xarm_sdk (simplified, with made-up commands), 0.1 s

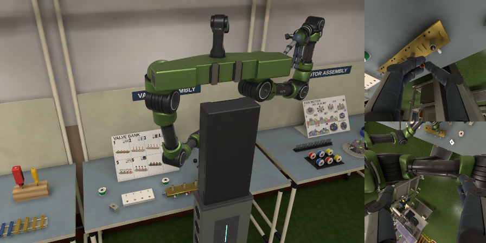R 164 -449 1665, -18 50 -85, 36 -77 -53, 126, tips 0 -75 146, 12 74 147, -12 74 147. L 324 -86 931, -17 17 -97, -67 -74 -1, 0, tips 0 7 146, 12 -8 147, -12 -10 147. Base. Camera -1059 483 2111, 84 -26 -48, -30 -95 0
right.set_servo_cartesian([163.8, -449.3, 1665.0, -148.1, -2.1, 23.9])
right.set_gripper_position(850)
right.move_thumb(0.0, -74.8, 145.6)
right.move_index(11.5, 73.6, 146.7)
right.move_middle(-11.5, 73.6, 146.7)
left.set_servo_cartesian([323.9, -85.7, 931.2, -179.5, 13.9, -42.0])
left.set_gripper_position(0)
left.move_thumb(0.0, 7.2, 145.8)
left.move_index(11.5, -8.1, 146.6)
left.move_middle(-11.5, -9.5, 146.6)
base.move(0.0, 0.0, 0.0)

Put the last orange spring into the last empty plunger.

right.set_servo_cartesian([163.6, -449.3, 1665.0, -148.1, -2.2, 23.9])
left.set_servo_cartesian([321.1, -108.2, 920.6, -180.5, 14.1, -44.8])
left.move_thumb(0.0, 5.3, 145.1)
left.move_index(11.5, -6.7, 146.0)
left.move_middle(-11.5, -7.9, 145.8)
base.move(-0.2, 0.0, 0.0)
